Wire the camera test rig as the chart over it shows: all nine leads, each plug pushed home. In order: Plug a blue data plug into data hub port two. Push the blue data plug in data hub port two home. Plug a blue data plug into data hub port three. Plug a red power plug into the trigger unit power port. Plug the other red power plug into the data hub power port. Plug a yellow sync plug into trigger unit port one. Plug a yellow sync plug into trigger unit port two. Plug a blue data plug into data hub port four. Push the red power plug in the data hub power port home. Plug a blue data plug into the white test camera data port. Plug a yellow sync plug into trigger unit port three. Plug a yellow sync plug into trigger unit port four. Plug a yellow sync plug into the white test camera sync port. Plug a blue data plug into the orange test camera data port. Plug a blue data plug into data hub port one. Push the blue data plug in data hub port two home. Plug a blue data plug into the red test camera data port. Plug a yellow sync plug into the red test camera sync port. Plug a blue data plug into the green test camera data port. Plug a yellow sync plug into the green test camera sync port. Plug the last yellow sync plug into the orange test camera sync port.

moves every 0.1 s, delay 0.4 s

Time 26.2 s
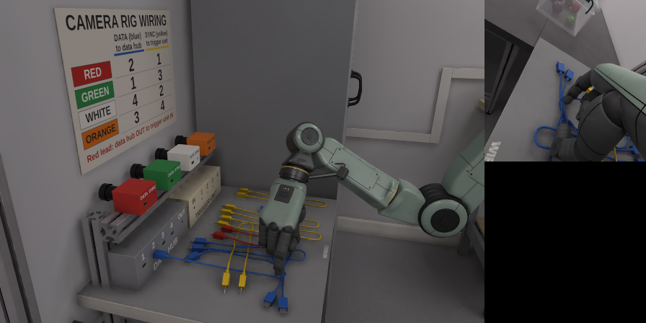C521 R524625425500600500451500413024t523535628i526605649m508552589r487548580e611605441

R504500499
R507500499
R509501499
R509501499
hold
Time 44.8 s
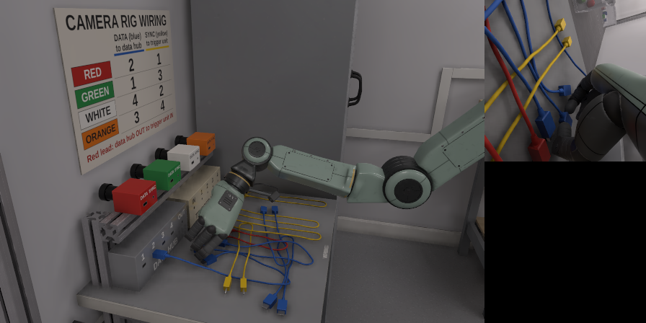C521 R475629437443582508484498401006t522539629i524575630m508552589r487549579e592590446

Rt501505497i501494497m500500496r500500496
Rt501509496i502491496
Rm500500496r500500496
Rt501508497i502491497m500500496r500500497
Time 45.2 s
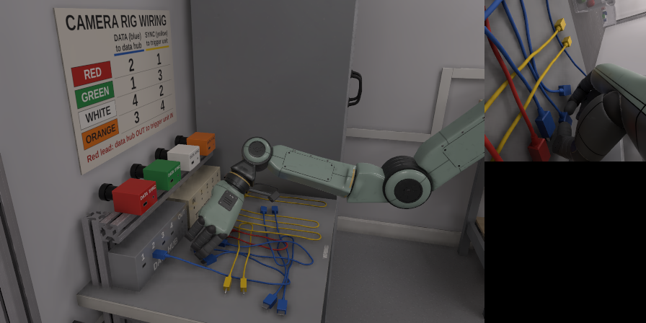C521 R475629437443582508484498401004t522539629i524573630m508552589r487549579e592590447

Rm500500496r500500497
Rm500500496r500500497
Ri501490496m500500496r500501497
R501503501
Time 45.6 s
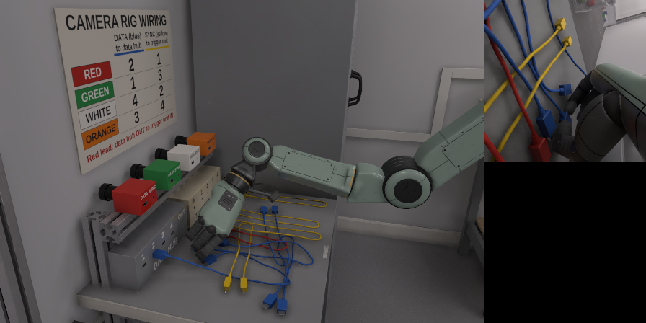C521 R475629437443582508484498401003t523540627i525572630m508552585r487549575e592590447

R501498501t500508497m500500497r500501497
R500491501501501500500m500501497r500501497
R499481497500502500500t501507497i502492496
R498475491499502501500t501504499i501495498m500501498r500501498
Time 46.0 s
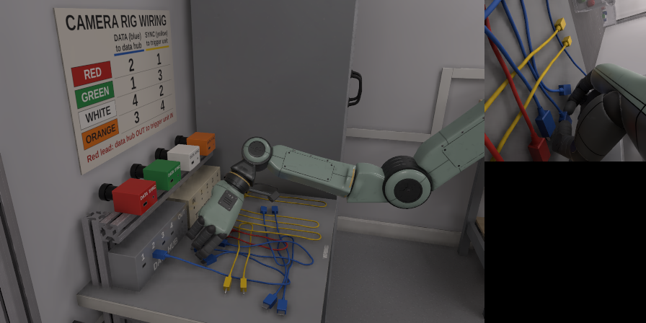C521 R475629437443582508484498401003t523540627i525572630m508553580r487549572e592590447

R493474482498505502500t501503499r500501499
R487479475497507502500t500503499
R482490475497507503500
R481500481497506503500
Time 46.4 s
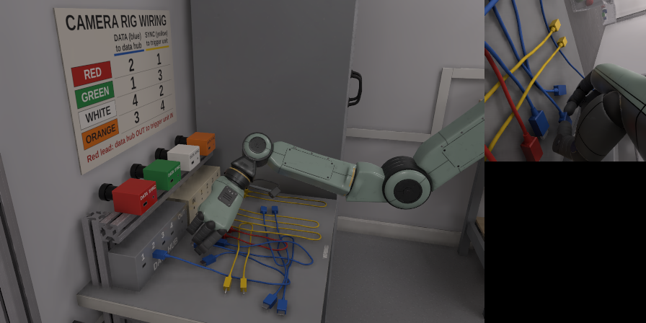C521 R475625437444582509483499402003t522540628i524571630m508553577r487550568e592590446

R483507492498504502500
R486508499t501505498i501494497
R492506502t501506498i501493497
Rt501507497i501492496
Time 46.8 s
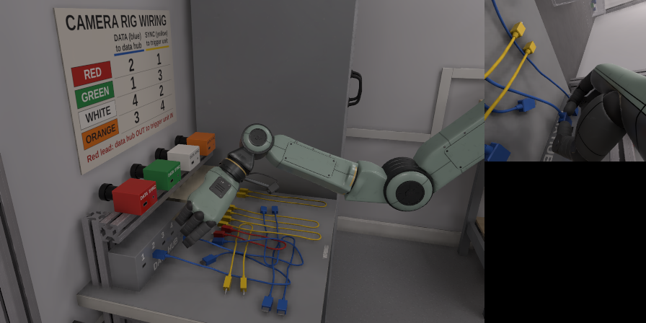C521 R470616427442581511474494404004t523540628i524571631m508554576r487551567e590589442

Rt500506498i501494497
Rt500504499i501496498
hold
R498500500499500500500
